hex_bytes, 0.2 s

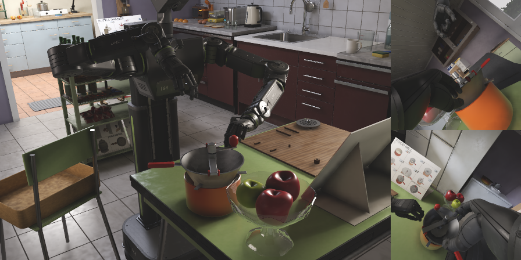R -38 343 1171, 18 98 5, 55 -6 -83, 50, tips 13 8 104, 20 70 105, 5 70 105, -8 34 55, -18 33 50. L 89 527 1183, -36 71 -61, 37 71 61, 8, tips 12 -29 105, 20 -50 105, 5 -49 105, -8 -34 55, -18 -33 50. Camera 671, -2 37 93, 100 4 0

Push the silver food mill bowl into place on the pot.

8008008008008008006258008008008008008008008008008008008008008008008017EC81C800800800E65800800800800800800800800800800800800800800800
